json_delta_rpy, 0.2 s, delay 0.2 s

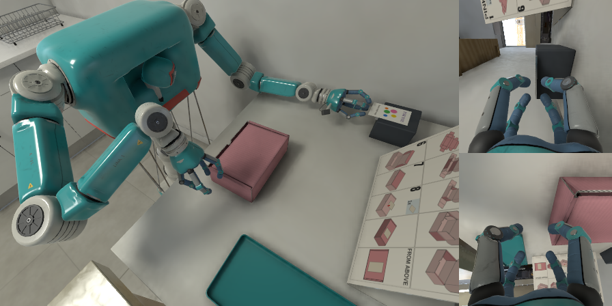R 441 -160 122, 41 9 -91, 61 72 35, 57, tips 0 -35 123, 35 0 123, 0 35 123, -35 0 123. L 696 395 75, 100 1 1, 1 -71 -71, 28, tips 0 21 123, 20 0 122, 0 -20 122, -21 0 122. Base. Camera 720 -349 605, -45 47 -76, 80 59 -11

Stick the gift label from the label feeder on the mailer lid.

{"left": {"position": {"x": 5.2, "y": 0.6, "z": -0.7}, "grip": 0.17, "thumb": {"thumb_x": 0.0, "thumb_y": 0.1, "thumb_z": -0.5}, "index": {"index_x": -0.3, "index_y": 0.0, "index_z": -0.7}, "middle": {"middle_x": 0.0, "middle_y": 0.2, "middle_z": -0.7}, "ring": {"ring_x": 0.2, "ring_y": 0.0, "ring_z": -0.7}}}
